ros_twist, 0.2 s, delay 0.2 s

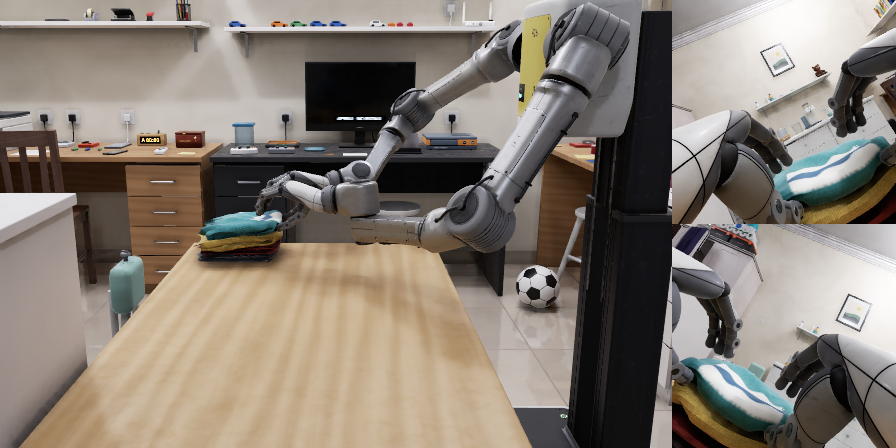R 707 -143 865, 66 27 -70, 70 9 70, 42, tips 14 22 134, 25 80 136, 6 80 135, -12 80 131. L 708 -33 868, 67 -26 -70, -70 8 -71, 41, tips 14 -22 134, 25 -79 136, 6 -79 135, -11 -80 131. Base. Camera 529 1496 1222, 2 -97 -24, -100 -2 0

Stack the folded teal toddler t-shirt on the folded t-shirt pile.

right_twist: {linear: {x: -0.058, y: 0.001, z: 0.014}, angular: {x: -0.01, y: 0.02, z: 0.00}}
right_gripper: {position: 0.047}
right_thumb: {thumb_x: 0.001, thumb_y: -0.005, thumb_z: 0.000}
right_index: {index_x: 0.000, index_y: 0.006, index_z: 0.000}
right_middle: {middle_x: 0.000, middle_y: 0.011, middle_z: 0.000}
right_ring: {ring_x: 0.000, ring_y: 0.006, ring_z: 0.000}
left_twist: {linear: {x: -0.059, y: -0.001, z: 0.017}, angular: {x: 0.00, y: 0.00, z: 0.00}}
left_gripper: {position: 0.047}
left_thumb: {thumb_x: -0.001, thumb_y: 0.006, thumb_z: 0.000}
left_index: {index_x: 0.000, index_y: -0.006, index_z: 0.000}
left_middle: {middle_x: 0.000, middle_y: -0.006, middle_z: 0.000}
left_ring: {ring_x: 0.000, ring_y: -0.008, ring_z: 0.000}
cmd_vel: {linear: {x: 0.000, y: 0.000}, angular: {z: 0.00}}
